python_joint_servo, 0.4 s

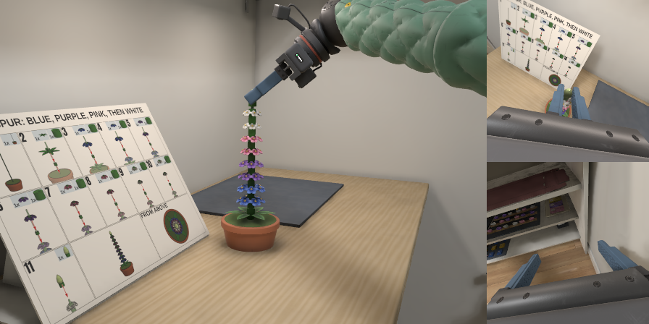R joints -35 -1 1 142 1 -50 -1, 454 -242 565, 84 0 -54, 0 -100 0, 110. L joints 100 58 -86 106 52 -83 -110, 887 399 1045, 71 29 -65, 39 -92 0, 15. Torso joints 480. Base. Camera 492 1173 1082, 46 -87 -18, -88 -47 1
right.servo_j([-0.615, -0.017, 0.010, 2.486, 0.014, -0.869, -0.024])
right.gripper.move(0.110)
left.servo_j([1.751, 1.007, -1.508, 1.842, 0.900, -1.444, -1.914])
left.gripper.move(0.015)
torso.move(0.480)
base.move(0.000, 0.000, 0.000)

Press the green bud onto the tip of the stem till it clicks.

left.servo_j([1.762, 1.006, -1.524, 1.843, 0.904, -1.441, -1.909])
left.gripper.move(0.040)
